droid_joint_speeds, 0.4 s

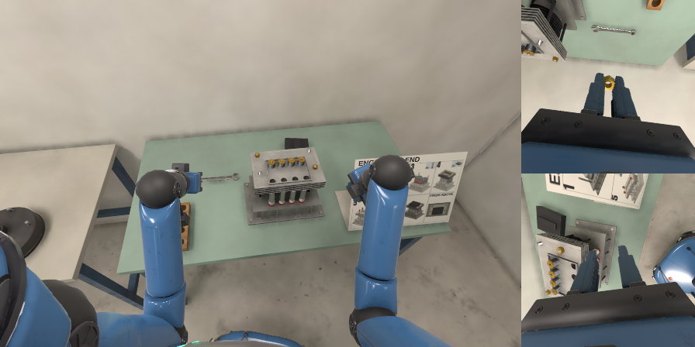R joints -3 15 120 0 -111 -121, 548 -192 323, 41 1 -91, -76 -55 -35, 32. L joints 8 -1 142 0 -99 0, 488 274 364, 67 9 -74, -14 99 0, 16. Torso joints 845. Base. Camera 104 14 924, 61 10 -79, 17 -99 0

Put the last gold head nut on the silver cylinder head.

[-0.01, 0.00, -0.01, 0.00, 0.00, 0.00, 0.66, 0.01, 0.00, -0.01, 0.01, 0.00, 0.00, 1.00, 0.000, -0.026, -0.242, 0.289]
